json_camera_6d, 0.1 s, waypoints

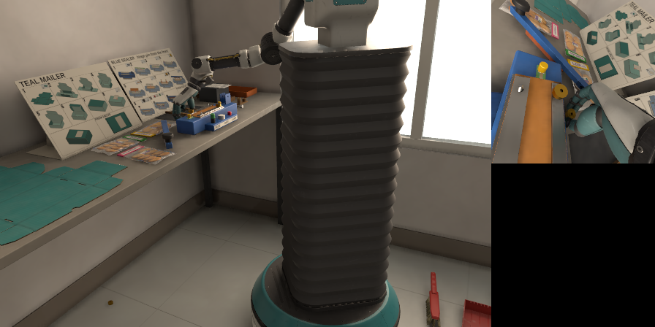R -252 -182 1706, 4 92 38, -87 22 -44, 16, tips 16 32 124, 24 62 125, 6 63 125, -10 40 63, -21 39 57. Base. Camera 1277, -5 -92 -38
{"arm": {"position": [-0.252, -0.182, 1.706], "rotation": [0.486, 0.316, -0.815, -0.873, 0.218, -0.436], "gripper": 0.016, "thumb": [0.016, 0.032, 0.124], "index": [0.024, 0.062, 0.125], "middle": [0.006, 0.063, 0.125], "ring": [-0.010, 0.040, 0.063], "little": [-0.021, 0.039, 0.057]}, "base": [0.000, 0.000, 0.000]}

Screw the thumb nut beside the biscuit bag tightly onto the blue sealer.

{"arm": {"position": [-0.253, -0.203, 1.697], "rotation": [0.484, 0.316, -0.816, -0.874, 0.224, -0.431], "gripper": 0.001, "thumb": [0.016, 0.040, 0.122], "index": [0.023, 0.058, 0.124], "middle": [0.006, 0.058, 0.123], "ring": [-0.010, 0.040, 0.059], "little": [-0.020, 0.040, 0.054]}, "base": [0.000, 0.001, 0.000]}
